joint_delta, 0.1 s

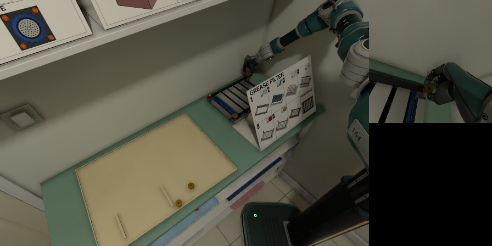R joints 80 105 -132 75 -136 18 -90, 185 -752 913, 0 -1 -100, 35 -94 1, 4, tips 3 32 125, 27 57 125, 7 44 69, -10 41 62, -22 41 56. Torso joints 845. Base. Camera 479 275 1649, 8 -65 -76, -100 -5 -7

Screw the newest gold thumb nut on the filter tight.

R500499500499501499500496t511509498i495494497m500500499r500500500l500500499 B500500500
